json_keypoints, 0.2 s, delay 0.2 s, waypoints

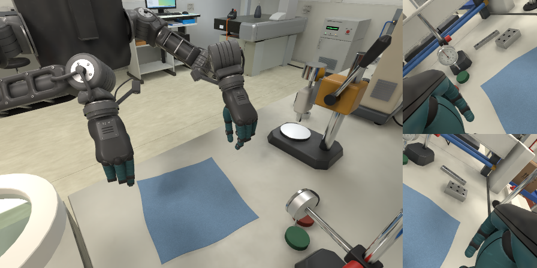R 628 -119 108, 0 0 -100, 97 -23 0, 6, tips 16 31 124, 16 61 124, 6 44 73, -10 40 65. L 685 153 110, 0 0 -100, -97 24 0, 10, tips 15 -29 124, 16 -64 125, 6 -44 74, -10 -40 66. Camera 985 -206 450, -64 52 -57, 63 78 0
{"right": {"points": [627.6, -119.9, 227.7, 615.6, -116.4, 107.7, 640.9, -122.5, 107.8], "thumb": [15.6, 31.4, 123.6], "index": [15.9, 61.0, 124.4], "middle": [6.1, 43.7, 72.9], "ring": [-10.2, 40.1, 64.5]}, "left": {"points": [685.9, 152.8, 230.3, 670.7, 156.1, 110.4, 700.2, 148.9, 110.3], "thumb": [15.2, -28.7, 124.5], "index": [15.8, -64.2, 124.8], "middle": [6.4, -43.8, 74.0], "ring": [-9.9, -40.3, 65.8]}}

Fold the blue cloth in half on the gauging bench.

{"right": {"points": [657.2, -108.6, 163.5, 642.8, -104.4, 43.4, 673.7, -111.8, 43.6], "thumb": [15.3, 27.6, 124.0], "index": [15.5, 65.3, 125.1], "middle": [6.1, 43.7, 74.6], "ring": [-10.2, 40.4, 66.5]}, "left": {"points": [709.8, 117.8, 156.4, 694.4, 121.1, 36.4, 725.3, 113.7, 36.5], "thumb": [15.3, -27.7, 124.1], "index": [15.7, -65.6, 124.9], "middle": [6.3, -43.8, 73.6], "ring": [-9.9, -40.4, 66.2]}}
